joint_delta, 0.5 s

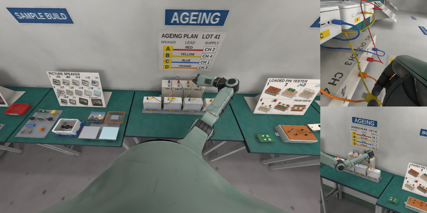R joints 42 45 64 67 -87 -138, 763 -319 1010, 88 -4 -48, 7 100 6, 3, tips 22 39 129, 24 69 131, 8 54 76, -13 52 68. Torso joints 605. Base. Camera 103 -2 1575, 58 -1 -82, -2 -100 0

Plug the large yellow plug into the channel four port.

R498531393513529413497t502509496i501491495m500500501r500500500
